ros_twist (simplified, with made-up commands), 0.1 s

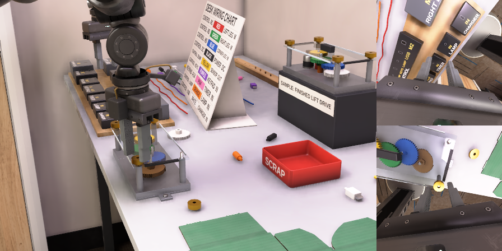R 404 -338 898, 0 0 -100, 45 -89 0, 38. L 433 192 953, 0 0 -100, -94 -33 0, 35. Base. Camera 251 -1207 1272, 27 90 -35, 95 -30 -3

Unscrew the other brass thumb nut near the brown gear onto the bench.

right_twist: {linear: {x: 0.008, y: -0.004, z: -0.004}, angular: {x: -0.01, y: 0.01, z: -0.20}}
right_gripper: {position: 0.034}
left_twist: {linear: {x: 0.000, y: 0.000, z: 0.000}, angular: {x: 0.00, y: 0.00, z: 0.00}}
left_gripper: {position: 0.035}
cmd_vel: {linear: {x: 0.000, y: 0.000}, angular: {z: 0.00}}
